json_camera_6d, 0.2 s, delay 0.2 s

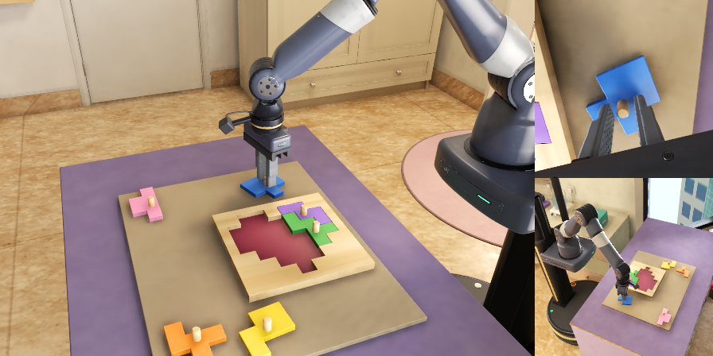R -2 -2 1085, -1 84 54, -55 -45 71, 26. Base. Camera 621, 0 -84 -54
{"arm": {"position": [-0.002, -0.002, 1.085], "rotation": [-0.838, 0.289, -0.463, -0.546, -0.451, 0.706], "gripper": 0.026}, "base": [0.000, 0.000, 0.000]}

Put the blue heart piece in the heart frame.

{"arm": {"position": [-0.002, 0.002, 1.087], "rotation": [-0.838, 0.288, -0.464, -0.546, -0.452, 0.705], "gripper": 0.026}, "base": [0.000, 0.000, 0.000]}
